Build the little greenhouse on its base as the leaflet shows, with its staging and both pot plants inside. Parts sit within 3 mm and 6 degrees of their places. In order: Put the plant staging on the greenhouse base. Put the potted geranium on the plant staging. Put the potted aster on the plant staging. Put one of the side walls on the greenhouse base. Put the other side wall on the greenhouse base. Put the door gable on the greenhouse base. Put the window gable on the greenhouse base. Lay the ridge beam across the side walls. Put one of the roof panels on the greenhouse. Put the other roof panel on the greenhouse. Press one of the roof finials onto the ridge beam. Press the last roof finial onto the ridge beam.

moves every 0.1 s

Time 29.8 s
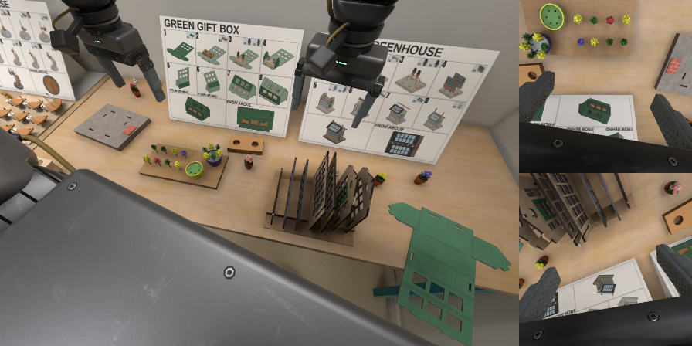C557 R533570329500600500409500542110e575490282 L431573352500600500409500542110e387489310 E525557

hold
R500499500 L500499500
R500495500e500495500 L500495500e500496500
R500490500e500490500 L500490500e500490500
R500485499e501485500 L500485499e500485500
R500482499e501481500 L500481499e500481500
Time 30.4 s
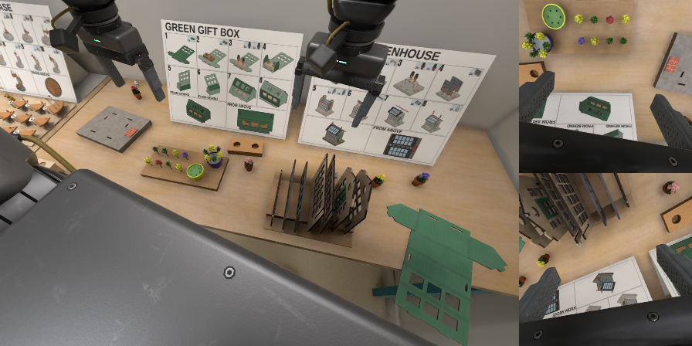C557 R533570329500600500409500542110e575490282 L431573352500600500409500542110e387489310 E525557

R500477499e500478500 L500477499e500478500
R500473500e499475499 L501473500e501475499
R500472500e499474498 L501472500e501474498
R500473500e499474498 L500473500e501475498
R500475500e500476499 L500475500e500476499
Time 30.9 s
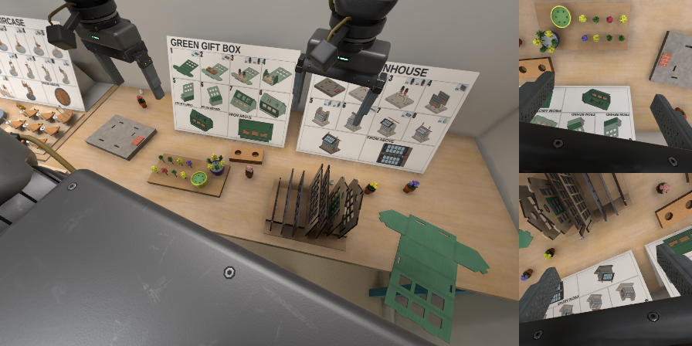C557 R533568329500600500409500542110e574489282 L432572352500600500409500542110e387488309 E525557

R500477500e500477500 L500477500e500477500
R500477500e500477500 L500477500e500477500
R501478500e500477500 L500478500e500477500
R501478500e501478501 L500478500e500478501
R500477499e501478501 L500477499e500477500
